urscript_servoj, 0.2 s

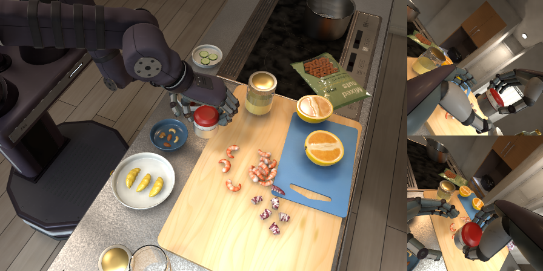R joints -7 39 21 77 -32 40 0, 728 -30 245, 1 0 -100, 82 58 1, 55, tips 15 9 140, 21 79 141, 4 79 140, -12 74 136, -27 76 121. L joints -46 50 -29 119 17 -67 87, 688 11 212, 71 -71 0, -71 -71 0, 90, tips 15 11 140, 21 -95 141, 4 -94 141, -12 -95 136, -27 -98 120. Torso joints 534. Camera 920 -481 874, -23 52 -82, 91 41 0
servoj([-0.1254, 0.6779, 0.3731, 1.3371, -0.5669, 0.7010, 0.0016]) # right
rq_move(132) # right
set_thumb([0.015, 0.009, 0.140]) # right
set_index([0.021, 0.079, 0.141]) # right
set_middle([0.004, 0.079, 0.140]) # right
set_ring([-0.012, 0.074, 0.136]) # right
set_little([-0.027, 0.076, 0.121]) # right
servoj([-0.7943, 0.8759, -0.5053, 2.0850, 0.3036, -1.1768, 1.5154]) # left
rq_move(54) # left
set_thumb([0.015, 0.011, 0.140]) # left
set_index([0.021, -0.095, 0.141]) # left
set_middle([0.004, -0.094, 0.141]) # left
set_ring([-0.012, -0.095, 0.136]) # left
set_little([-0.027, -0.098, 0.120]) # left
set_torso([0.534])

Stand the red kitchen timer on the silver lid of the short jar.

servoj([-0.1255, 0.6775, 0.3735, 1.3364, -0.5668, 0.7020, 0.0015]) # right
rq_move(165) # right
set_thumb([0.016, 0.028, 0.137]) # right
set_index([0.020, 0.065, 0.138]) # right
set_middle([0.004, 0.073, 0.139]) # right
servoj([-0.7942, 0.8969, -0.4941, 2.0192, 0.3265, -1.1335, 1.4929]) # left
set_thumb([0.015, 0.011, 0.139]) # left
set_ring([-0.013, -0.095, 0.136]) # left
set_little([-0.027, -0.098, 0.121]) # left
